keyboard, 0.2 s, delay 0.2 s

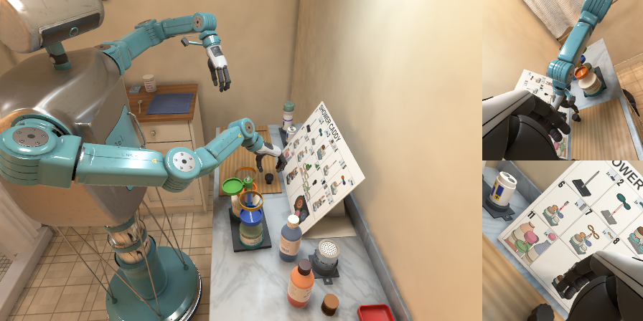R 88 706 782, 0 100 0, 99 0 13, 48, tips 15 16 124, 21 78 125, 4 78 125. L -95 465 987, 0 100 0, -54 -1 84, 37, tips 15 -21 125, 21 -73 126, 4 -73 126. Base. Camera 787, -2 65 76, 100 3 0

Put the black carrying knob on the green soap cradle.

R> f16 e1 x1 thumb 1 1 0 index 0 -2 0 middle 0 -1 0
